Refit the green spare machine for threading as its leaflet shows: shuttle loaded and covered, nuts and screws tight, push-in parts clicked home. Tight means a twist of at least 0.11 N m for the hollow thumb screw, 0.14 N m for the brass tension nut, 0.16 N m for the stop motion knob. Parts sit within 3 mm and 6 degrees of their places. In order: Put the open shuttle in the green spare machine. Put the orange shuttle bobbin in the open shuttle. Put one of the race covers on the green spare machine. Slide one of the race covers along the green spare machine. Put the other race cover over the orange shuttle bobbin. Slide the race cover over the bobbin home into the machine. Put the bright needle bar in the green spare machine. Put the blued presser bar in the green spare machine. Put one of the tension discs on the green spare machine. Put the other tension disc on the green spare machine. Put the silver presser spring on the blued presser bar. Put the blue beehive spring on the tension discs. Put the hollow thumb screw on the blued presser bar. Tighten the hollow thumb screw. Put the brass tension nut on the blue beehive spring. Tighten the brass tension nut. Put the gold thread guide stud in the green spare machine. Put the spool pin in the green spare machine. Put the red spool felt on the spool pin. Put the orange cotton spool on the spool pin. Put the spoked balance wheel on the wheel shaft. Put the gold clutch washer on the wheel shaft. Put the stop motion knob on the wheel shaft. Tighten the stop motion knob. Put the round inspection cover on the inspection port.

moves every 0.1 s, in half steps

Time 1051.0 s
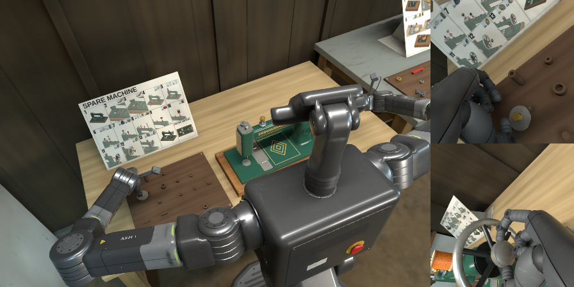C548 R582713479409500458461531586013t503527607i530565608m506545570r490541562l479540556e659672413 L403746416500600500537500407015t517474606i517431607m506457574r490460566l479461560e406671319

Rt508504498i494496497
Rt509504498i493496498
R498498500t510504497i493495497
Rt510504497i494494497
Rt509504497i495493497
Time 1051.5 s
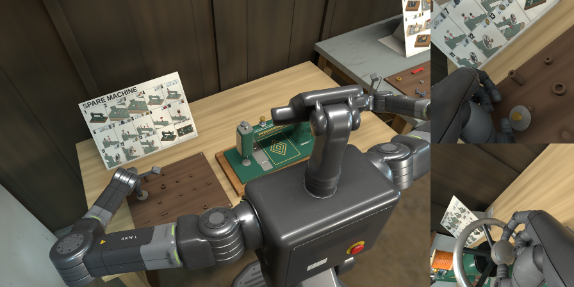C548 R582713479409500459461531586017t512525607i521571608m506545570r490541562l479540556e659672413 L404746416500600500537500407015t517474606i517431607m506457574r490460566l479461560e406671319

hold
Rt503498499i498500499
Rt501496500i499503500
Ri500504500
Rt496498500i504502500
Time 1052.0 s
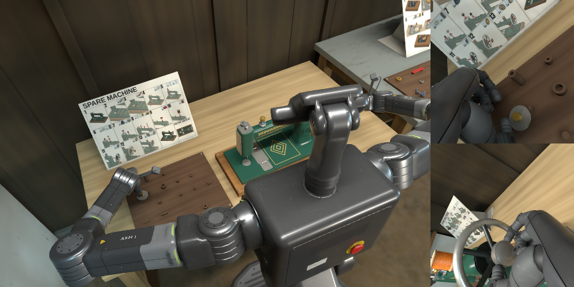C548 R582713479409500459461531586023t516521607i517573608m506545570r490541562l479540556e659672413 L403746416500600500537500407015t517474606i517431607m506457574r490460566l479461560e406671319

Rt490500500i509499500
Rt486502500i513496500
Rt487503500i512495500
Rt493505499i506494499
Rt500508499i499493499
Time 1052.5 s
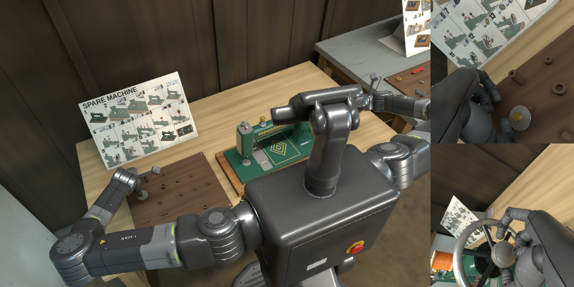C548 R582713479409500458461531586019t501523607i532569608m506545570r490541562l479540556e659672413 L403746416500600500537500407015t517474606i517431607m506457574r490460566l479461560e406671319

Rt505510499i495491498
Rt507507499
Ri496494498
Rt507505499i496495498
Rt508505499i495495498
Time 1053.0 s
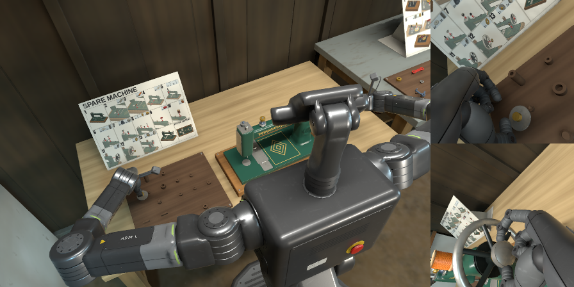C548 R582713479409500458461531586014t503527607i529566608m506545570r490541562l479540556e659672413 L403746416500600500537500407015t517474606i517431607m506457574r490460566l479461560e406671319

Rt509504498i494496497
Rt510504497i493495497
Rt510504497i493494497
Rt509505497i494493497
Rt507505497i495492497
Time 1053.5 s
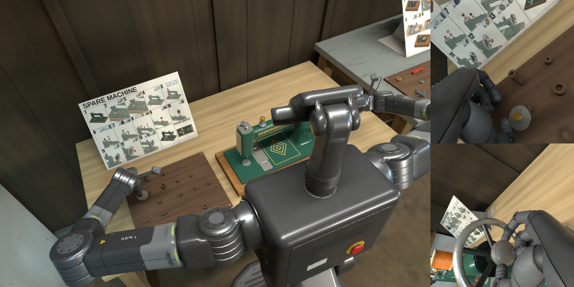C548 R582713479409500459461531586018t513525607i520571608m506545570r490541562l479540556e659672413 L404746416500600500537500407015t517474606i517431607m506457574r490460566l479461560e406671319

Rt504498499i497499499
Rt502497499i499502499
Rt501496500i500504500
Rt498498500i502503500
Rt493499500i507501500
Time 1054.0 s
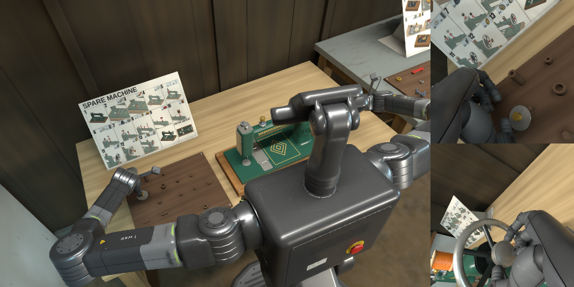C548 R582713479409500459461531586025t516520607i518574608m506545570r490541562l479540556e659672413 L403746416500600500537500407015t517474606i517431607m506457574r490460566l479461560e406671319

Rt487502500i512497500
Rt486503500i514495500
Rt491505500i509494500
Rt498507499i502493499
Rt503509499i496491498
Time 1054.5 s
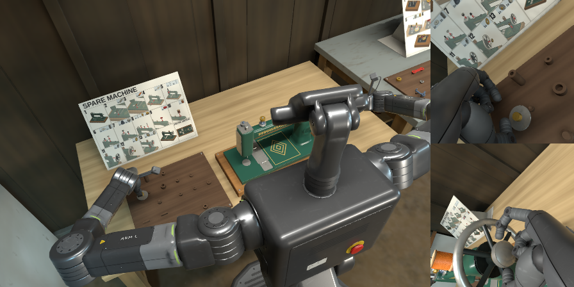C548 R582713479409500458461531586017t501525607i533568607m506545570r490541562l479540556e659672413 L403746416500600500537500407015t517474606i517431607m506457574r490460566l479461560e406671319

Rt505509499i494491498
Rt506507499i495494498
Rt507505499
Rt508505498i495495498
Rt508505498i494496498
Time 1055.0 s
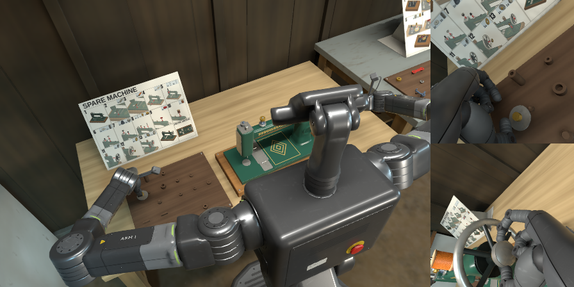C548 R582713479409500458461531586014t504526608i529566608m506545570r490541562l479540556e659672413 L403746416500600500537500407015t517474606i517431607m506457574r490460566l479461560e406671319

Rt509504497i493496497
Rt509504497i493495497
Rt509505497i494493497
Rt508505497i495492497
hold
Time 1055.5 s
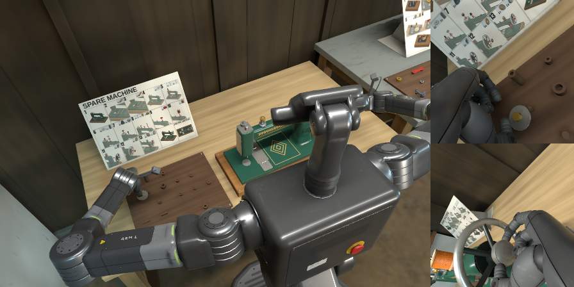C548 R582713479409500459461531586019t514524608i520571608m506545570r490541562l479540556e659672413 L404746416500600500537500407015t517474606i517431607m506457574r490460566l479461560e406671319

Rt502498499i498500499
Rt500497499i499504499
Rt499497500i501504500
Rt495499500i505502500
Rt489501500i510499500
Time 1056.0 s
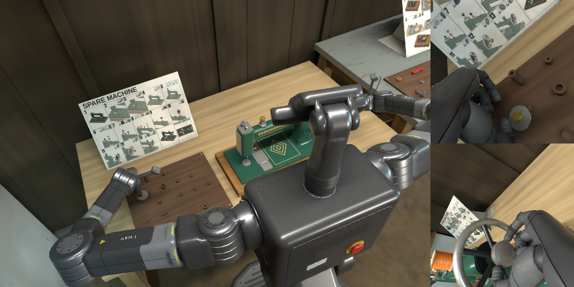C548 R582713479409500459461531586025t515520607i519574608m506545570r490541562l479540556e659672413 L403746416500600500537500407015t517474606i517431607m506457574r490460566l479461560e406671319

Rt485503500i513496500
Rt488504500i511494500
Rt495505500i505494500
Rt502508499i499492499
Rt505510499i495491498
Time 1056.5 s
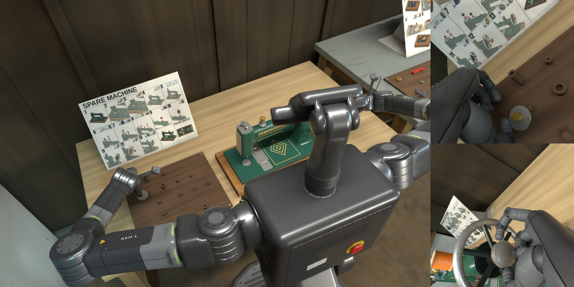C548 R582713479409500458461531586015t501526607i532566607m506545570r490541562l479540556e659672413 L403746416500600500537500407015t517474606i517431607m506457574r490460566l479461560e406671319

Rt506507499
Rt507505499i496495498
Ri495495498
Rt508504498i494496498
Rt509504497i494496497
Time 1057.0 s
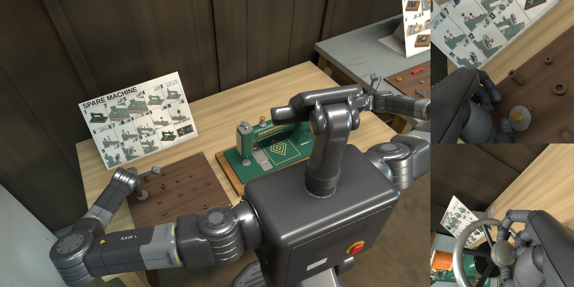C548 R582713479409500458461531586014t504527608i529566608m506545570r490541562l479540556e659672413 L403746416500600500537500407015t517474606i517431607m506457574r490460566l479461560e406671319

Rt510504497i493495497
Rt509504497i493494497
Rt509504497i494493497
hold
Rt503498499i498499499
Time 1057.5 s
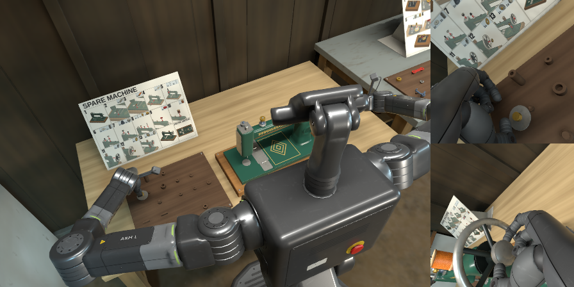C548 R582713479409500459461531586018t515524607i519570608m506545570r490541562l479540556e659672413 L403746416500600500537500407015t517474606i517431607m506457574r490460566l479461560e406671319

Rt501497499i499503499
Rt500496500i499504500
Rt497498500i503503500
Rt491499500i508500500
Rt487502500i513497500
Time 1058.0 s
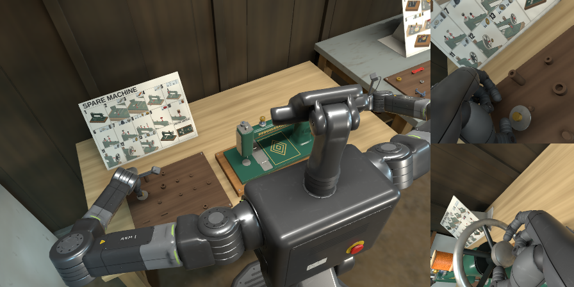C548 R582713479409500459461531586024t513520607i521574608m506545570r490541562l479540556e659672413 L403746416500600500537500407015t517474606i517431607m506457574r490460566l479461560e406671319

Rt487504500i513495500
Rt492505500i507494500
Rt499507499i501493499
Rt504509499i496491498
Rt505509499i495492498
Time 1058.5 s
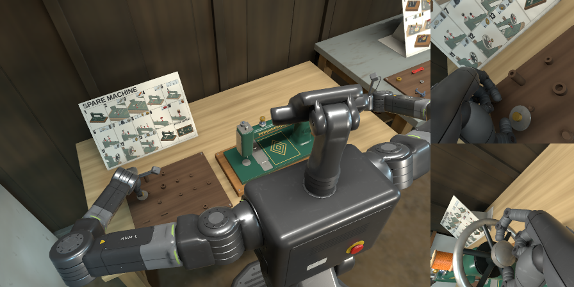C548 R582713479409500458461531586013t502527607i531565607m506545570r490541562l479540556e659672413 L403746416500600500537500407015t517474606i517431607m506457574r490460566l479461560e406671319

Rt506506499
Rt507505499i496495498
Rt508504498i495496497
Rt509504498i494496497
Rt510504497i493496497
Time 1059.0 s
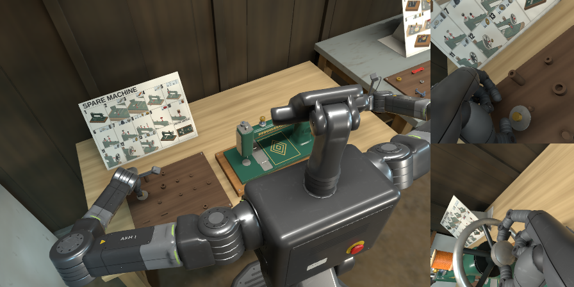C548 R582713479409500458461531586015t506527608i528568608m506545570r490541562l479540556e659672413 L404746416500600500537500407015t517474606i517431607m506457574r490460566l479461560e406671319

Rt510504497i493495497
Rt509504497i493493497
Rt508504497i495492497
hold
Rt502497499i499501499
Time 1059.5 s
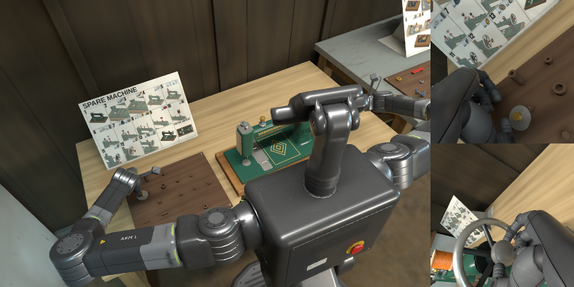C548 R582713479409500459461531586019t516524607i518570608m506545570r490541562l479540556e659672413 L403746416500600500537500407015t517474606i517431607m506457574r490460566l479461560e406671319

Rt500496500i499504500
Rt498496500i501504500
Rt494499500i506502500
Rt488501500i511498500
Rt486503500i514495500
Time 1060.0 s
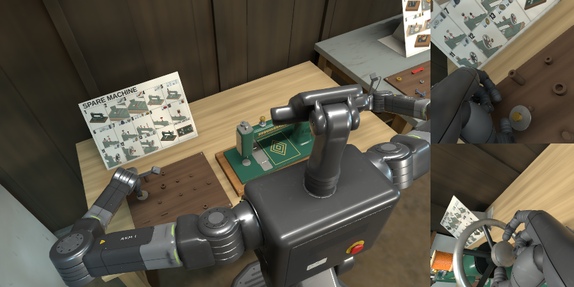C548 R582713479409500459461531586025t513520607i521574608m506545570r490541562l479540556e659672413 L403746416500600500537500407015t517474606i517431607m506457574r490460566l479461560e406671319

Rt489504500i510494500
Rt496506499i503493499
Rt503509499i497492498
Rt506510499i495491498
Rt507507499i496494498
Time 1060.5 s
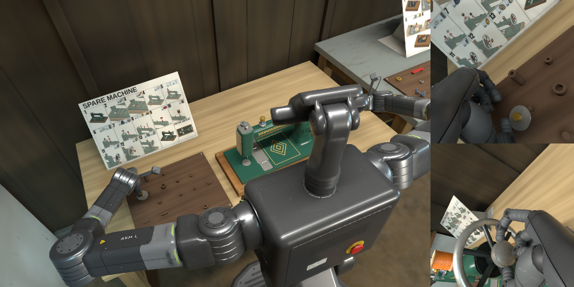C548 R582713479409500458461531586013t502527607i531565607m506545570r490541562l479540556e659672413 L403746416500600500537500407015t517474606i517431607m506457574r490460566l479461560e406671319

Ri496495498
Rt507505498i495495498
Rt508505498i494495498
Rt509504498i493495498
Rt510504497i493495497
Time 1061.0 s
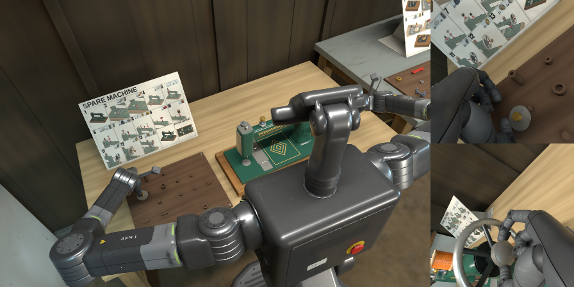C548 R582713479409500459461531586016t507526608i527569609m506545570r490541562l479540556e659672413 L404746416500600500537500407015t517474606i517431607m506457574r490460566l479461560e406671319

Rt510504497i493494497
Rt509505497i494493497
hold
Rt502498499i497499499
Rt500497499i499503499
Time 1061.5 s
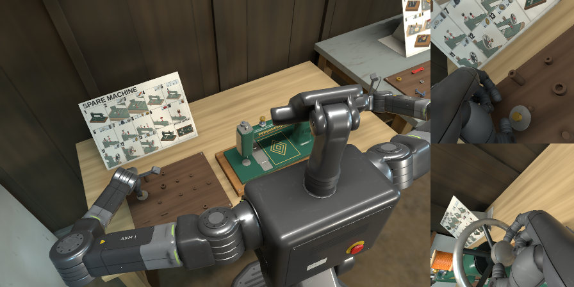C548 R582713479409500459461531586020t517523607i517571608m506545570r490541562l479540556e659672413 L403746416500600500537500407015t517474606i517431607m506457574r490460566l479461560e406671319

Rt500497500
Rt496498500i504502500
Rt490500500i509500500
Rt486502499i514497500
Rt487504500i513495500
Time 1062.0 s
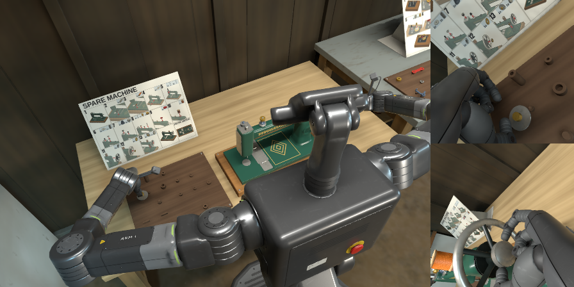C548 R582713479409500458461531586023t507521607i526573608m506545570r490541562l479540556e659672413 L403746416500600500537500407015t517474606i517431607m506457574r490460566l479461560e406671319

Rt493505500i506494500
Rt500508500i499492499
Rt505510499i495491498
Rt507508499i495493498
Rt507506499
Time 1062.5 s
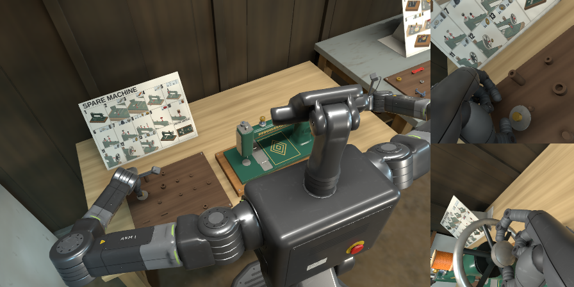C548 R582713479409500458461531586013t501527607i531565607m506545570r490541562l479540556e659672413 L403746416500600500537500407015t517474606i517431607m506457574r490460566l479461560e406671319

Rt507505499i495495498
Rt508505498i495495497
Rt509505497i494495497
R498498500t510504497i494495497
Rt510504497i493494497
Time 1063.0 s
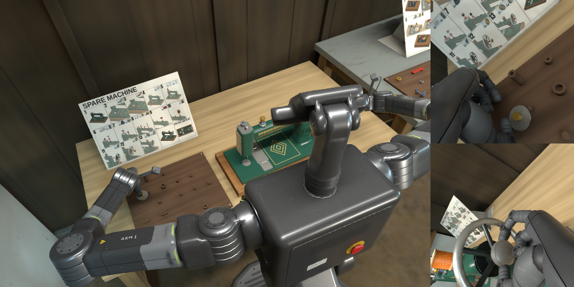C548 R582713479409500458461531586016t509526608i525569608m506545570r490541562l479540556e659672413 L404746416500600500537500407015t517474606i517431607m506457574r490460566l479461560e406671319

Rt509505497i494493497
Rt507505497i495493497
Rt503498499i497499499
Rt501497499i498502499
Rt501496500i500504500
